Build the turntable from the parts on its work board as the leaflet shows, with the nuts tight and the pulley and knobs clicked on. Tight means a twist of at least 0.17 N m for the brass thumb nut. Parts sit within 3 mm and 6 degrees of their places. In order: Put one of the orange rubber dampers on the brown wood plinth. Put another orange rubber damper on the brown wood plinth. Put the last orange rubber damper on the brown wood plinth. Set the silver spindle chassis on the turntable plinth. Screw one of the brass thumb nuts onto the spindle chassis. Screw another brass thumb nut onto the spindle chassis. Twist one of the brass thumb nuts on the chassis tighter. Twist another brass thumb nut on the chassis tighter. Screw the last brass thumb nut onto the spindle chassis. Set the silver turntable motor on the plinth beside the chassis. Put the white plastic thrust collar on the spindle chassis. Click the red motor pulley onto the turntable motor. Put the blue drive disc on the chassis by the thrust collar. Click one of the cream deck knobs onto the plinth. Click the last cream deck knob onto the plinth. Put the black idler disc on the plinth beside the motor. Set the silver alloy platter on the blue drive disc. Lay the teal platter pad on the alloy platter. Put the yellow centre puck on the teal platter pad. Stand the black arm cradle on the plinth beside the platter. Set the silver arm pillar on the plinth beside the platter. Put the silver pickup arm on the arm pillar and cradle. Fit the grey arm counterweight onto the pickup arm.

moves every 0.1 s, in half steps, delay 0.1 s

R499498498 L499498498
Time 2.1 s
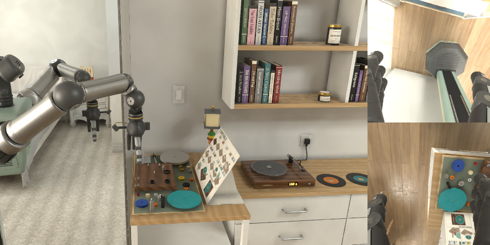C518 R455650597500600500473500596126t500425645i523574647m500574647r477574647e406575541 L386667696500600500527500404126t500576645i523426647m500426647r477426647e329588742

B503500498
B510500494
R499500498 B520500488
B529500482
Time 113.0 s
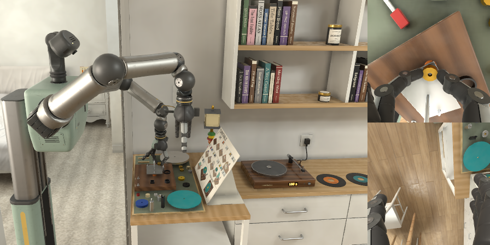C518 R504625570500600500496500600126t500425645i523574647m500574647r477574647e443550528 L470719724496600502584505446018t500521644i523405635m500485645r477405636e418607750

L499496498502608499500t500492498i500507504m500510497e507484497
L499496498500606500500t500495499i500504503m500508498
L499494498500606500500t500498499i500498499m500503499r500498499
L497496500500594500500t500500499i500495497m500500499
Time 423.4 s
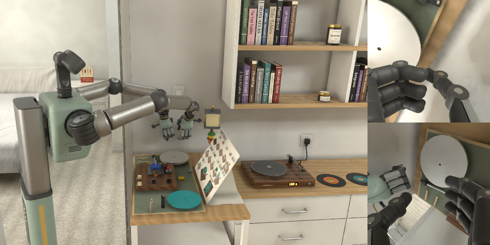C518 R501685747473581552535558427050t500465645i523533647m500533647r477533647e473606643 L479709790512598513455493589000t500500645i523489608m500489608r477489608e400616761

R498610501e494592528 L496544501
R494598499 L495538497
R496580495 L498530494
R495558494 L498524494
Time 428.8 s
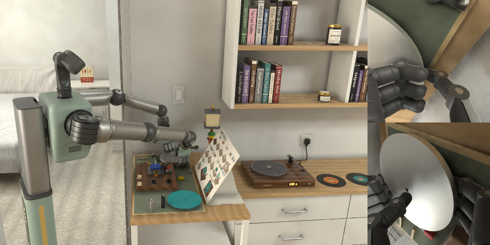C518 R498728754473581552537558428051t500465645i523533647m500533646r477533647e459649658 L480731788512598515453493588000t500500645i523489609m500489608r477489608e405632757

R497486490i500499499e501490502 L500494487
R497486490e500494503 L502490486
R495484491 L503486488
R497482493r500499499 L501482489t500494497
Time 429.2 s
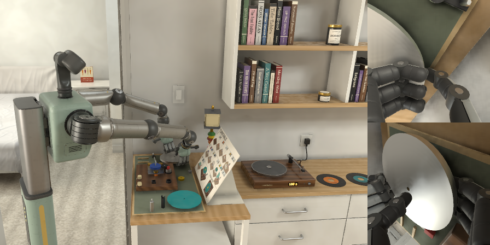C518 R498726754473581552537559428051t500465645i523533646m500533647r477533647e461645658 L480731787512598515453493588000t500501646i523489609m500489608r477489608e405631757

R495480494i500499500m500497500 L500480490
L499484493
Rr500498500 Lt500493496
hold
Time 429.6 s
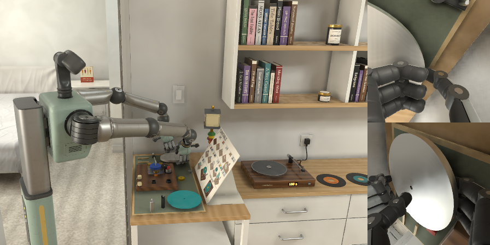C518 R499724754473581552537559428050t500465645i523533646m500533647r477533646e462643657 L481728787512598515453493588000t500499645i523489609m500489608r477489608e404629758

Rr500500501 Lt500497498
Ri500499501
Rm500499500 Lt500498499
Lt500499499
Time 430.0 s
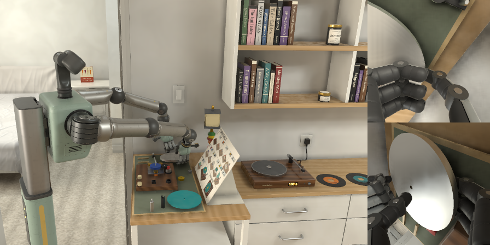C518 R499724754473581552537559428050t500465645i523533647m500532647r477533647e462643657 L481728787512598514453493588000t500497644i523489609m500489608r477489608e404629758

R495498494 L497496500t500499500
R495502494 L494494505t500499500
R495504494 L490492510t500501500
R493502495 L488490514t500502501
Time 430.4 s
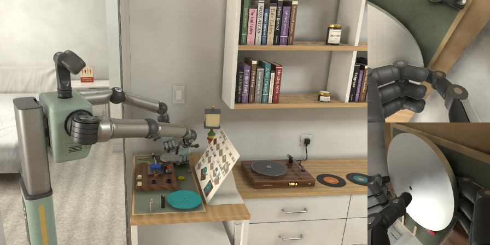C518 R499725754473581552537559428050t500465645i523533647m500533647r477533647e461644658 L480728788512598514453493588000t500497643i523489609m500489608r477489608e404629758

R493502495 L489490512t500503501
R492502493i500498499 L491490507
R493502491 L495490504t500502501
R495502491m500498499r500500499 L497488500
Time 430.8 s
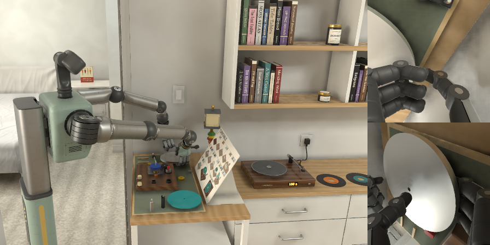C518 R499727754473581552537559428051t500465645i523533647m500534647r477533647e459647659 L479726791512598514453493588000t500499644i523489609m500489608r477489608e403628759

R499500486 L498490497
R499498480 L498492497
R506496475
R508496471i500500499m500499500
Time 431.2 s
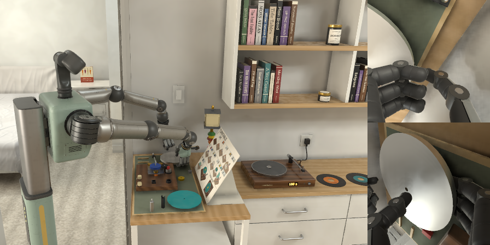C518 R499728752473581552537559428050t500465645i523532646m500533646r477533646e460647658 L479725791512598514453493588000t500500645i523489609m500489608r477489608e403627760

R508494471i500501500r500501501
R506494472i500501500
R503490478m500499500
R502488483m500500501
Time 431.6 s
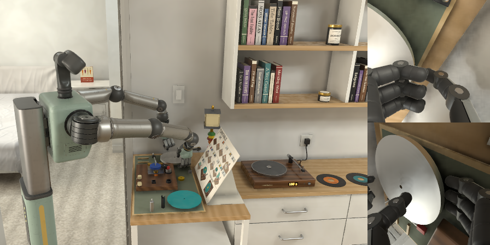C518 R502727748473581552537559428049t500465645i523533646m500532646r477533647e467642653 L479725791512598514453493588000t500500645i523489609m500489608r477489608e403627759

R497486490
R496486495m500501500
R494490499
R494496502
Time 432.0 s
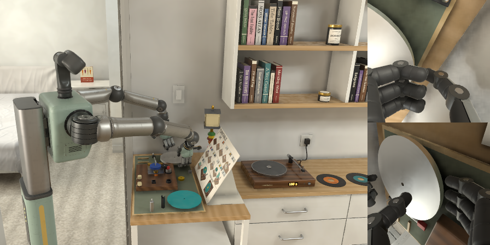C518 R502725747473581552537559428050t500465645i523533646m500533647r477534647e469639650 L479725791512598514453493588000t500500645i523489609m500489608r477489608e403627759

R493498503
R490498503
R491496502
R493496501
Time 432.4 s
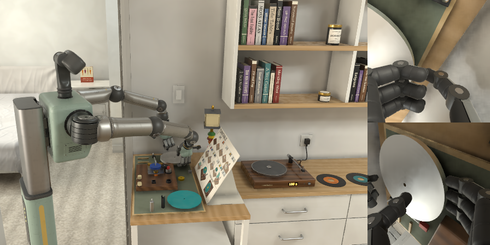C518 R501725749473581552537559428051t500465645i523533646m500534646r477534647e468639652 L479725791512598514453493588000t500500645i523489609m500489608r477489608e403627759

R495494497
R498488491 L498496497
R498474491m500497501 L498494497
R497466493m500497500 L496490495
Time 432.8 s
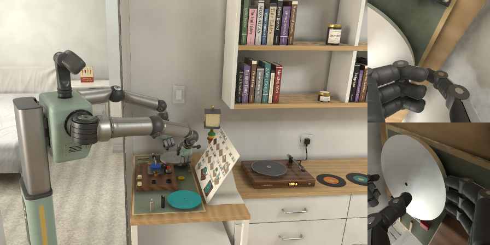C518 R501723749473581552537559428052t500465645i523533646m500534646r477534647e468639652 L479725791512598514453493588000t500500645i523489609m500489608r477489608e403627759

R498472494m500498500 L496490495
hold
hold
Rm500501500
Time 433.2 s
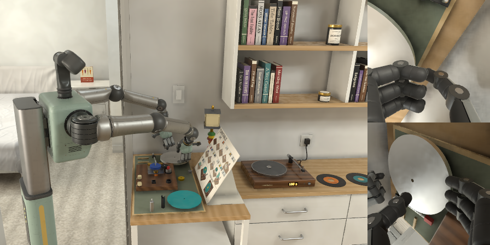C518 R501719748473581552537559428050t500465645i523533646m500532647r477534647e470634650 L479723791512598514453493588000t500500645i523489609m500489608r477489608e402626760

L498500497
R494498499 L499508493
R492498506 L503518488
R490504510 L503522488
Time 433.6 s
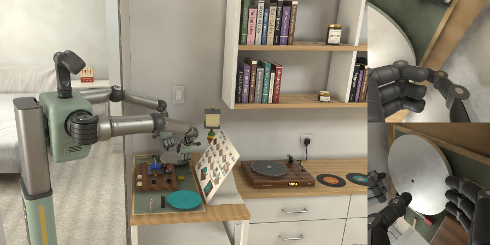C518 R501719749473581552537559428050t500465645i523533646m500533647r477534647e470634650 L479725790512598514453493588000t500500645i523489609m500489608r477489608e403627759

R489508509 L501520492
R489512506 L498516494
R493510501 L498512494
R495510497 L499508496
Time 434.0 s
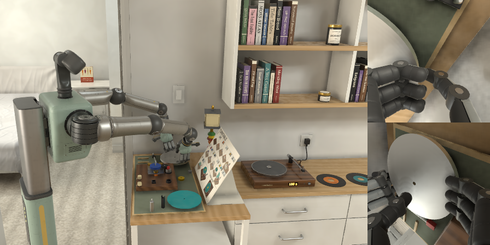C518 R500722752473581552537559428050t500465645i523533646m500533647r477533647e466638654 L480730789512598514453493588000t500500645i523489609m500489608r477489608e404630758

R496510495 L499506496
R495510494
R496510495i500501501 L498504497i500499500
Ri500502501
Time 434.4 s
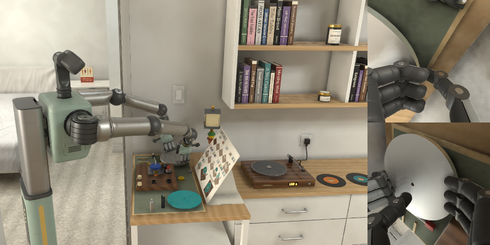C518 R500722751473581552537558428048t500465645i523531646m500531646r477531646e465640655 L480730788513598514453493588000t500500645i523490608m500489608r477489608e405631757

R495508497m500504501r500504501
Ri500504502
Rm500505501r500505501
Ri500505501r500506501 L499504498500502500500i500499502
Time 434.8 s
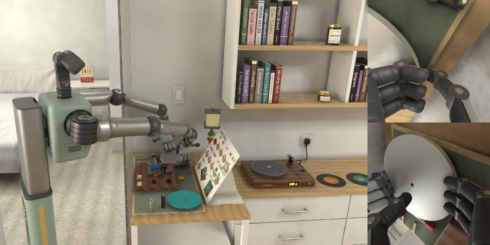C518 R500722752474581552537558428048t500465645i523531646m500530646r477530646e464640655 L480730788512598514453494588000t500500645i523489607m500489608r477489608e405632757

Rm500506501 L499504498494502502500
Ri500506501r500507501 L497506500487502506500
Ri500506501m500506501 L496510501482500507500i500500502e543536442
Rm500506501 L499506498484500505500e543542435
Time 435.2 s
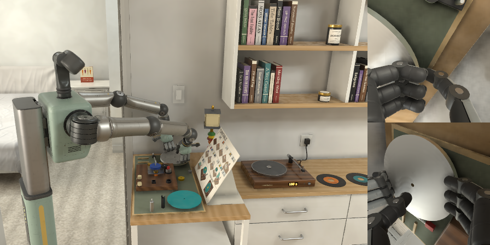C518 R500722752474581552537558428049t500465645i523531646m500531646r477531646e464640655 L480731788510599506454499589000t500500645i523488608m500489608r477489608e408634754

Ri500506501m500507501r500507501 L502500496491502502500e530536451
Ri500507501 L502500493
Rr500507501 L501504492
Rr500507501 L501506489i500500501
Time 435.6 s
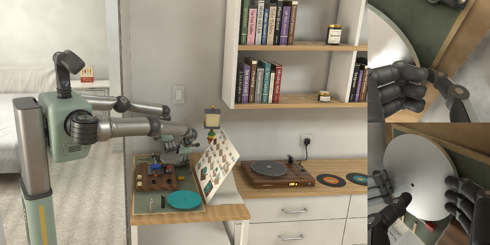C518 R500722752473581552537558428050t500465645i523532646m500533646r477532646e464640656 L481731788509600500455504589000t500500645i523489608m500489608r477489608e413639745

L502506486
L502504486
hold
Rm500506502 L500502490
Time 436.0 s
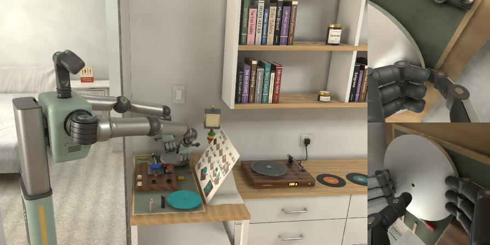C518 R500722752473581552537558428050t500465645i523533646m500533646r477533646e464640656 L482731787509600500455504589000t500500645i523490608m500489608r477489608e414639744

hold
Li500498502
Ri500506501r500506501
hold
Rm500506501
R495506494 L497504493
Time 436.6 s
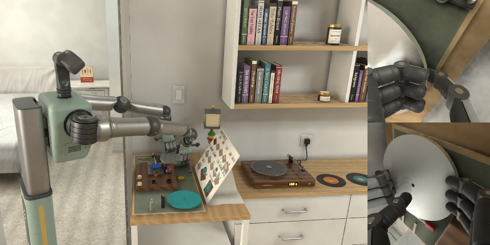C518 R500722752474581552537559428050t500465645i523533647m500533647r477534647e464640656 L482731786509600500455504589000t500500645i523490608m500489608r477489608e414639744

R495504494r500505501 L498504491i500498502
R497496490i500505501 L498504491
R502490486
R507492477 Li500498502
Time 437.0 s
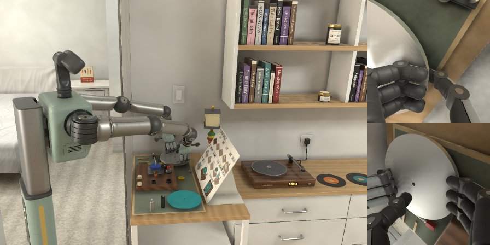C518 R500721751473581552537558428053t500465645i523536647m500535648r477536647e465639655 L482732786509600500455504589000t500500645i523489609m500489608r477489608e414639744

R508498471i500501500m500502500r500499500
R508508471i500499500m500500499r500496499 Li500499501
R502520480i500496499m500496499
R495526491i500496499r500497499
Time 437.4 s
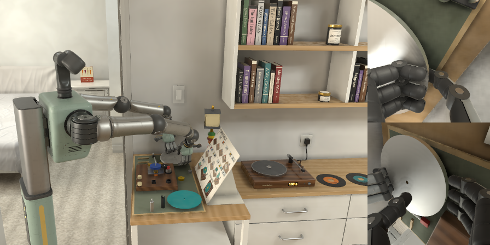C518 R502723747473581552537559428055t500465645i523537648m500537647r477535647e470636650 L482732786508600500455504589000t500500645i523488609m500489608r477489608e414639744

R493526501m500496500r500498500 Lt500500501
R494518505m500498500 Li500501500
R494508505i500499500
R494500505 L495502494i500501499
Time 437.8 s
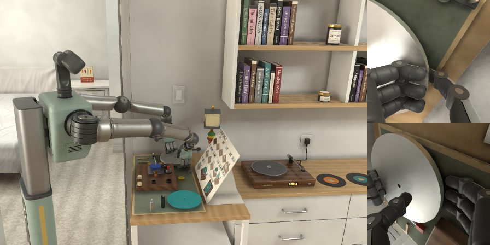C518 R501727748473581552537559428050t500465645i523533647m500533647r477533647e467641652 L482731786509600500455504589000t500500645i523488610m500489608r477489608e414639744

R492500506
R491500507 L493502495i500501499
R489500512 L495502497i500501499
R487502513 L493502498
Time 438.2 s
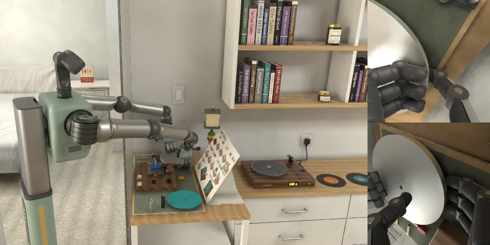C518 R501727749473581552537558428052t500465645i523533647m500535646r477533647e464643655 L482731786509600500455504589000t500500645i523489609m500489608r477489608e414639744

R486502514m500498500 L493502498
R483502514i500499500 Lt500501500
R482502512m500496501
Ri500498500m500494501r500497500e496514501
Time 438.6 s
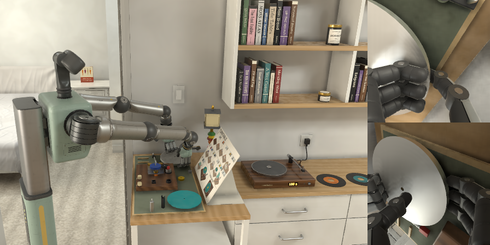C518 R501727751474582551537557427054t500465645i523535647m500537646r477536647e459648658 L482731786509600500455504589000t500500645i523490608m500489608r477489608e414639744

Ri500497500m500493501
R482504507m500492501r500495500
Ri500496499m500491501r500495499 Li500499501
Rm500491501r500494499
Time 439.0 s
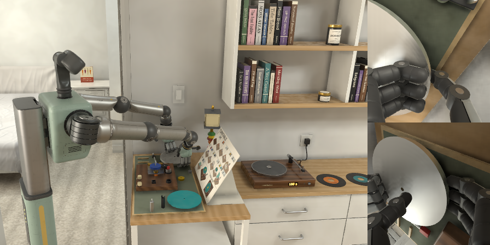C518 R501727751474582551537557427054t500465645i523535647m500537646r477535647e459648658 L482732786509600500455504589000t500500645i523490607m500489608r477489608e414639744

R481502508m500490500 Lt500500501
R481500508i500497500m500490501
Ri500497500r500495500 Li500499502
R481498508r500494500
R481496508m500489500 L497500493
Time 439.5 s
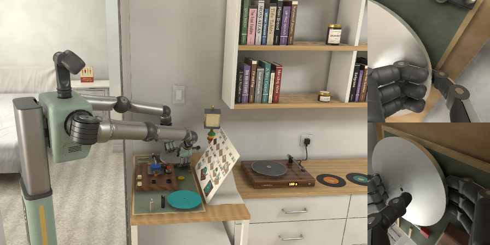C518 R501727752474582551537557427053t500465645i523533646m500536647r477534646e459648658 L482731786509600500455504589000t500500645i523490608m500489608r477489608e414639744

R481496508
R479494506m500488499 L498500494
Rm500487499r500493499 L497498493
R484492505 Lt500498500
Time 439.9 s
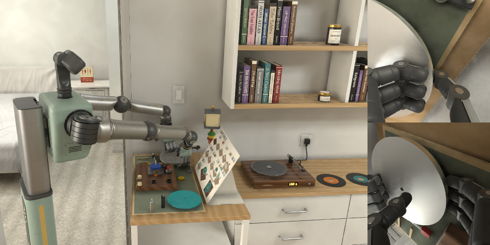C518 R500727752474582551537557427053t500465645i523533647m500536647r477534647e460647658 L482731787509600500454504589000t500501645i523489608m500489608r477489608e414639744

R487492503m500486498 L497498493i500498501
R487490500
R489490499i500497500 L497498490t500496499
Ri500497500m500486498
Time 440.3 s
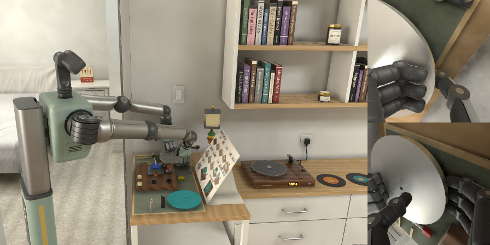C518 R500727753474582551537558427052t500465645i523533647m500535647r477533647e461646658 L482731787509600500454504589000t500502646i523488609m500489608r477489608e414639745

Rm500486497r500495499 Li500500501
Rm500486497 L496498488t500495498
hold
Rm500486497r500496499 Lt500494498i500501500
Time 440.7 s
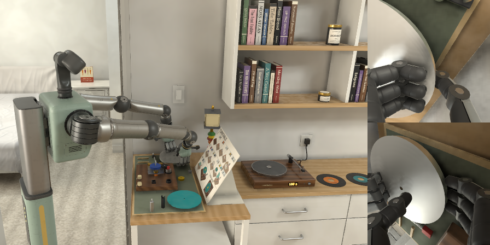C518 R500727753473581552537558427051t500465645i523532647m500534647r477532647e461646657 L482731787508600500454504589000t500502646i523488609m500489608r477489608e413638745

hold
R493492495r500497499 Lt500494497
R494496489i500499499m500486496e496508501 L495498491t500493497
R494496487e503500498 L494496492
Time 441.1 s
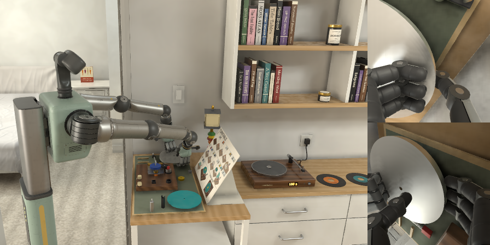C518 R500727752473581552537558428049t500465645i523531647m500532647r477530646e461646657 L482731787509600500454504589000t500502646i523488609m500489608r477489608e413638745

R494496487i500502500r500501501 Lt500492497i500501499
R496496485m500491498r500503501 L492492493
R498496484m500494499r500504501 L493490495t500492496
R497496487m500497500 L493490498503500500500
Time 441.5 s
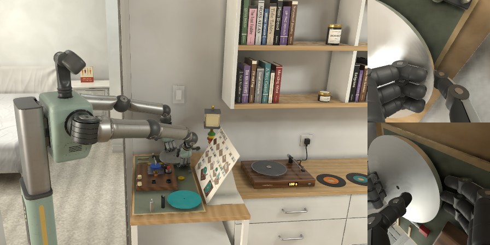C518 R500728751473581552537559428042t500465645i523532646m500524644r477531646e463644655 L481731787509600500455504589000t500500646i523488608m500489608r477489608e413638745

R497496487m500500501 L492494499506500501500
Rm500503501 L491496502506500501500
Rm500507502 L491500502504500502500i500502500
Rm500508501 L492502499505500503500
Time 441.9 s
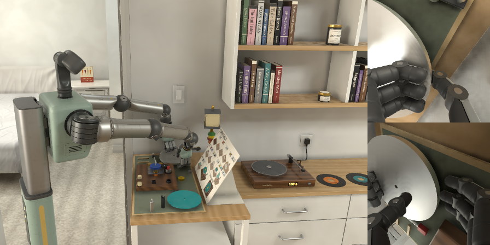C518 R501727749473581552537559428042t500465645i523532646m500525645r477533647e465643654 L481730788508600502455502589000t500498644i523488608m500489608r477489608e413638746

Rm500507501 L492502499507500502500t500497498
L493502498507500502500
L493504498507500502500
Lt500496497
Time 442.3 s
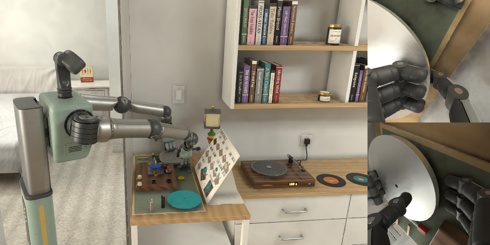C518 R501727749473581552537559428049t500465645i523532646m500532646r477533647e465643654 L480731789505600505454498589000t500499645i523489608m500489608r477489608e414639743

hold
Li500502501
Lt500496497
Lm500500501
Lt500496498
Lt500496498
R493496495
hold
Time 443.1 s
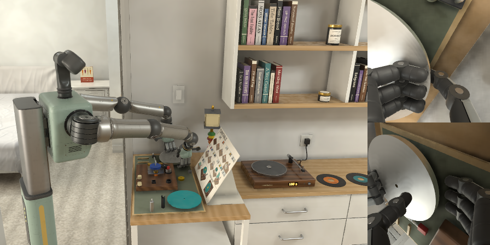C518 R501727749473581552537559428050t500465645i523532646m500532646r477533647e465643654 L481731789505600505454498589000t500500645i523489608m500489608r477489608e415639743

hold
Li500501501m500500501
hold
L493502498502500499500i500501502r500500501
R494498499 L494500499497500500500
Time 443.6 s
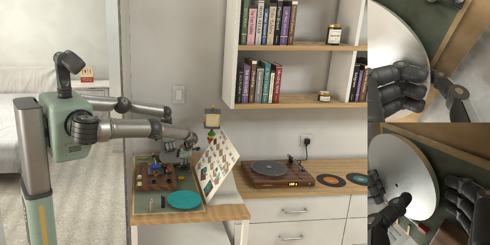C518 R500727749473581552537559428050t500465645i523532646m500532646r477533647e465642654 L481731789505600505454498589000t500500645i523489608m500489608r477489608e415639743

R493498503 L496500498494500499500m500500501
R491498505 L496498498496500501500t500497498r500500499
R491496502 L494498499r500500499e497500502
R490498500 L493498498500502500500i500502500m500500499e498498504
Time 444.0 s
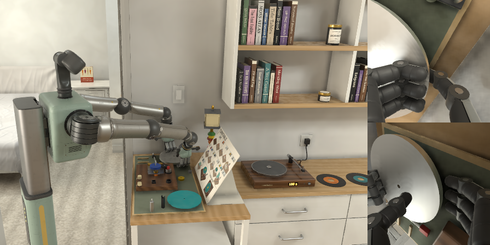C518 R500727751473581552537559428050t500465645i523532646m500532646r477533647e463644656 L480732789505600500454502589000t500499644i523489610m500489609r477489608e415641742

R492498499 Li500502499e498502501
R493496498 L493498498t500498499
R492496499 L492498499i500501499
R491496502 L493500501
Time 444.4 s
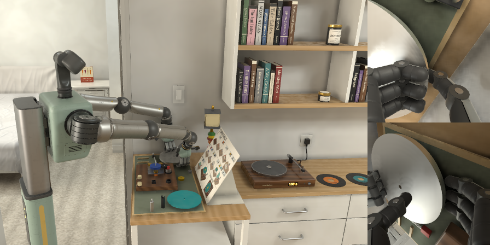C518 R499727752473581552537559428051t500465645i523532646m500533646r477533647e461646657 L480732789505600500455502589000t500499644i523490609m500489608r477489608e414640743

R488496502e486516508 L491502502t500499500e497504502
R488498502e494512502 L491502502e495502504
R490498500e496512501 L491504502t500501501e498504504
Rm500497500r500499500 L492506499t500502501i500500499e495502504
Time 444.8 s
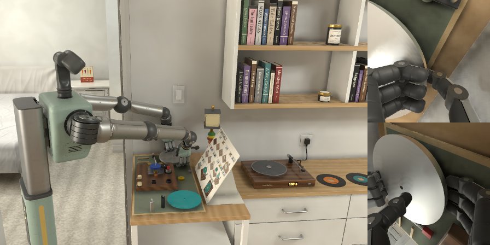C518 R499727753473581552537558428052t500465645i523533647m500535646r477534647e459647658 L480732790505600500455502589000t500497643i523490608m500489608r477489608e414639744

Lt500503502e498500504
Rm500496500 Lt500504502
Lt500505503i500500501
Lt500506503
Rm500495501r500498500
Lt500507504
R490498497m500494501 L495504497500500500500t500508504e504520486
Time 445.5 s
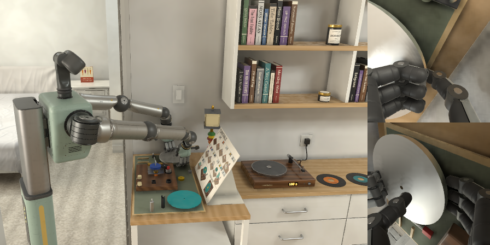C518 R499727753473581552537558428052t500465645i523533647m500535646r477534647e459648658 L480732790505600500455502589000t500496643i523489608m500489608r477489608e413638746

R489498496m500494500 L495502494499500498500m500500501e504522486
L497500493499500498500t500509505i500500502e501514492
L498500494499500498500t500509504e500506497
R489498499 L498500494499500498500t500509504i500499501
